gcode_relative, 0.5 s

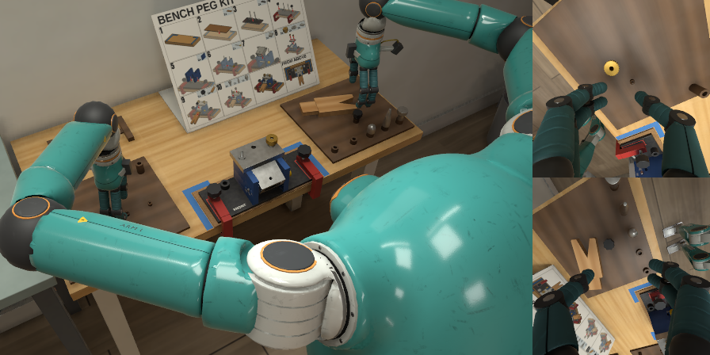R 514 -307 142, 0 0 -100, -93 38 0, 76, tips 0 -47 146, 12 46 147, -12 46 147. L 530 311 78, 0 0 -100, 84 -54 0, 38, tips 0 28 145, 12 -27 146, -12 -27 146. Base. Camera -182 425 934, 54 -37 -75, -53 -85 3

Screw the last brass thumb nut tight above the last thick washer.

T1 G91 G1 X0.0 Y0.0 Z0.0 A0.0 B0.0 C0.0 S76.6
T2 G91 G1 X3.0 Y27.9 Z-7.9 A0.2 B-0.2 C11.0 S38.3
